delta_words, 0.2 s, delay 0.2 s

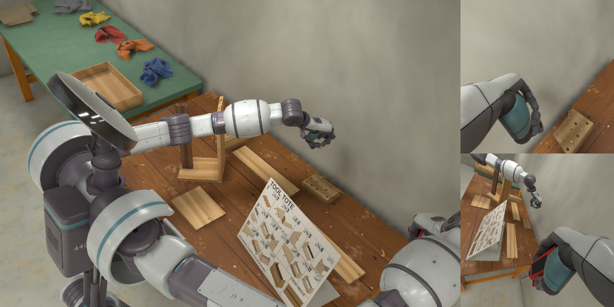R 503 1045 780, 0 100 -1, 0 1 100, 34, tips 7 29 151, 30 80 153, 8 88 154. L 355 1242 1461, 10 99 12, -93 14 -34, 0, tips 24 -46 133, 27 -69 135, 9 -56 78. Base. Camera 1500, -1 66 75, 100 1 0

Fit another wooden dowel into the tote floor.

R left 1 up 1 tipaway 0 close 15t513547483i499473488m499481493 L left 10 up 103 away 19 tipaway 3 cw 3 tipright 1t501496498i501506497m500500501 B500500500
